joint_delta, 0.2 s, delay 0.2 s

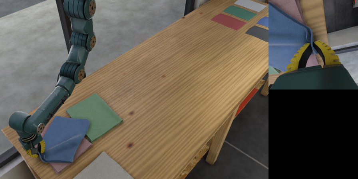R joints 69 7 34 49 0 -90 -68, 96 -429 31, 0 1 -100, -3 -100 -1, 6. Torso joints 493. Base. Camera 837 -583 1026, -48 53 -70, 74 67 -1

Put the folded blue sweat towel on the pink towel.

R500504492494499514500501 B500500500
